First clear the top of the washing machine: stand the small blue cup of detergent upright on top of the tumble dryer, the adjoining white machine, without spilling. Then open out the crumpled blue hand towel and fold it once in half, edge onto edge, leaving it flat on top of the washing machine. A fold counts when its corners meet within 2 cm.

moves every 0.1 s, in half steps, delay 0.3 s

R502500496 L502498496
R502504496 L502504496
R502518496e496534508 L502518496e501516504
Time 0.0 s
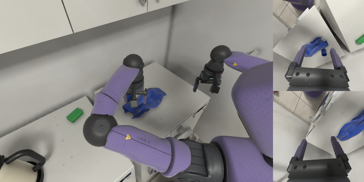C546 R572615362500600500401500514068e616577328 L495612346500600500401500513068e476577294

R503536498e496558512 L502534496e502534506
R503546498e498564511 L501546497e501544504
R503550498e498562511 L501550497e499548506
R502548496e498558511 L502546496e499548506
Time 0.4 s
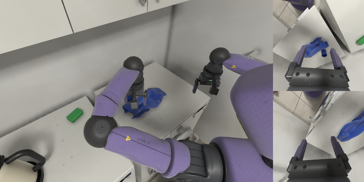C546 R572619362500600500401500513068e617580328 L495616346500600500401500513068e475578294

R501540494e497554509 L503540493e499544506
R501528494e496544508 L501528494e501536504
R502512496e493530505 L501512494e505520504
hold
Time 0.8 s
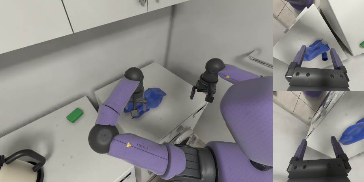C546 R572631362500600500401500513068e618597331 L495628346500600500401500513068e475592295

hold
hold
hold
R503502498501506502492 L492502513509496503500
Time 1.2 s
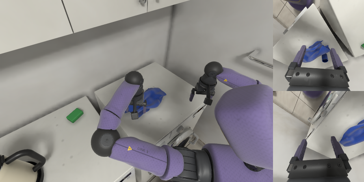C546 R572632362500600500401500513068e617600331 L495629346500600500401500513068e475595295

R504504502503512505500e506496498 L479502534523492509500
R506504505506520508500 L465498555538488513500
R508504509505528511500 L452492575550486516500
R510508510506532513500 L441482587560486520500
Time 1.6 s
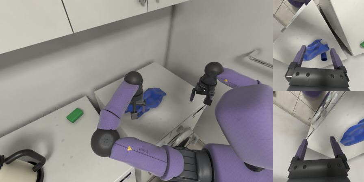C546 R572633362499600501401499517060e618600331 L493630349498600505401498511068e475595295

R511508512506534513500 L435470593566486525500
R510506510505536514500 L434454591571490529500
R510506510504536517500 L437438585572496533500
R510506510504534517500e519502496 L446426576572502538500
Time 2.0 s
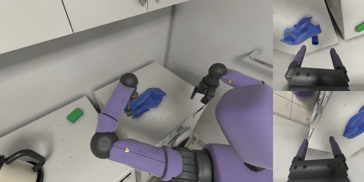C546 R574634365491599507409489541060e624601331 L480626370481586547402482495068e473601295

R511504509503534515500e519504496 L459416567570508542500e497524507
R510504508503536515500e519518499 L477410555566514547500e498514501
R510504508503536518500 L495412542561520550500e498528511
R510504508501534519500 L519418531556526553500
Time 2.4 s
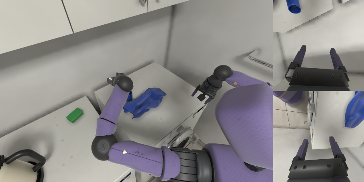C546 R576636368483598513423478560060e628602330 L469614386466550580408466482068e472607296

R510504508501534519500 L539428524550530558500
R512504506501534519500 L560444517541534559500
R512502506501532519500 L576464511533538562500
R511502505499532520500 L588488505524540566500
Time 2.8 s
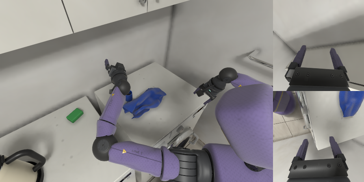C546 R577637370474595520446469578060e633605329 L469595396473498596422442476068e472610297

R511502502498532521500 L594512503514540570500
R512500504498532521500 L596536502507538570500
R512500504498532521500 L594556499500536570500
R511500502496532522500 L585576497491534572500
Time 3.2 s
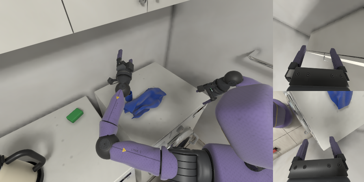C546 R580638372466589529477462590060e640609326 L489590400514472595455413481068e473618301

R512498499496532522500 L573592496485530573500
R512498499494530523500 L555608499480526572500
R512498499494530523500 L536616499475520573500
R512500499494530523500 L516616499471512574500
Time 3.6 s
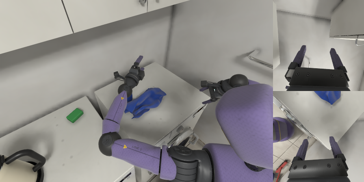C546 R582638374460585535503463593060e644611324 L506603401545489588497401489068e473619303

R511498498493528525500 L498612497468506573500
R512496496494528526500 L475604495468500573500
R512496496494528526500 L457594493470494572500
R511496495492526527500 L441580492470486572500
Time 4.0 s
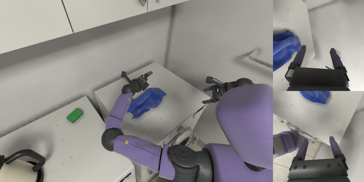C546 R584638374454578542531470590060e649614321 L512629401550534580550414504068e475619307

R512496492489524527500 L431562492471482571500
R512496492491524526500 L427540490475478566500
R510496493493520522500 L432520489482476559500e515498526
R507496493493514517500 L446506489487478545500e513494523
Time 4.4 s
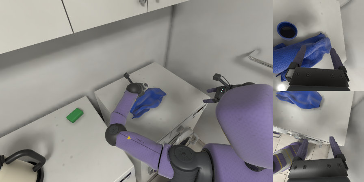C546 R587637373447570548556487582060e654617315 L499651400510573568589463527068e478621314

R505496494496510512500 L464498491492484530500
R502498496499506506500 L484496494496492515500
L498498497
hold
